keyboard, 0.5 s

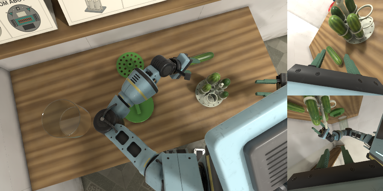R 456 848 196, -99 14 6, -6 0 -100, 38. L 231 984 328, 75 63 20, -46 71 -54, 59. Base. Camera 1118, 0 98 19, 100 0 0

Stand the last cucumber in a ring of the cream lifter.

L> d1 f28 w37 k32 q28 l11
